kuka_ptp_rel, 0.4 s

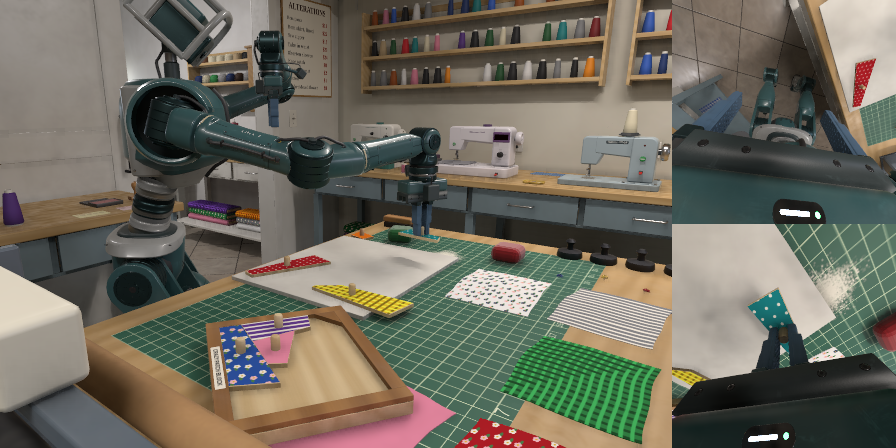R joints 72 28 -63 59 -114 97 101, 601 -245 924, 1 0 -100, 97 25 1, 13. L joints 108 27 -66 120 -58 108 -79, 279 74 1171, 0 0 -100, 0 -100 0, 110. Torso joints 403. Base. Camera 202 -1263 1201, 18 95 -24, 98 -19 -1

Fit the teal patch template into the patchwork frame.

R: PTP_REL {A1 -1.54, A2 12.20, A3 1.47, A4 14.47, A5 4.32, A6 3.18, A7 -11.89}
R: GRIP(0.0)
L: PTP_REL {A1 0.04, A2 -0.07, A3 -0.01, A4 -0.01, A5 0.01, A6 -0.01, A7 0.06}
